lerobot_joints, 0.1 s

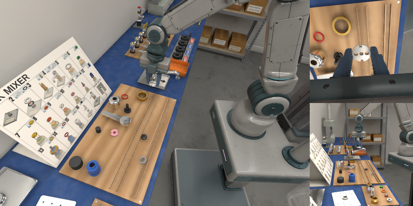R joints 7 16 -12 116 5 48 86, 468 -126 146, 0 0 -100, -95 31 0, 32. Torso joints 530. Camera 499 431 641, -6 -66 -75, -100 -1 9
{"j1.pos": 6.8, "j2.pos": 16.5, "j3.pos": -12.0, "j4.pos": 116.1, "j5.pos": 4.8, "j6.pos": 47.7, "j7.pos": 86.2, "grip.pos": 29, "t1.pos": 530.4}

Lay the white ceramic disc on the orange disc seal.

{"j1.pos": 12.0, "j2.pos": 18.1, "j3.pos": -13.7, "j4.pos": 111.4, "j5.pos": 5.5, "j6.pos": 50.8, "j7.pos": 79.4, "grip.pos": 23, "t1.pos": 530.4}
